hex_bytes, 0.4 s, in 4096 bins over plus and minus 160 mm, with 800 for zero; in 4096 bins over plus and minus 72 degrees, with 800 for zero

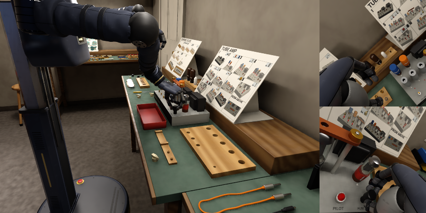R 71 361 868, 10 99 -2, 97 -11 -20, 14, tips 15 32 124, 23 61 125, 6 62 124, -10 40 63, -21 40 56. L -16 133 1246, 0 100 0, -100 0 -6, 31, tips 15 -24 124, 24 -69 125, 6 -70 125, -10 -40 66, -21 -39 59. Base. Camera 450, 0 38 92, 100 0 0

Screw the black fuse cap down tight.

80A80E7F580478BC94FFF8008008008008008008008008008018007DD7FA7FE7EC800800800800800800AD8800800800800800800800800800800800800800800800800800800
